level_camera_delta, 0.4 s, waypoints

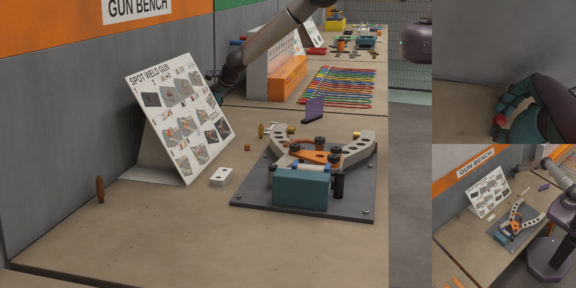R -18 472 1714, 0 100 0, -66 0 75, 20, tips 15 29 125, 23 63 126, 6 65 125, -10 40 66, -22 39 60. Base. Camera 487, 0 32 95, 100 1 0

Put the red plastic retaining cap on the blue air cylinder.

R501501500500500500480t500505500i500493500m500492500r500500500l500500500 B500500500
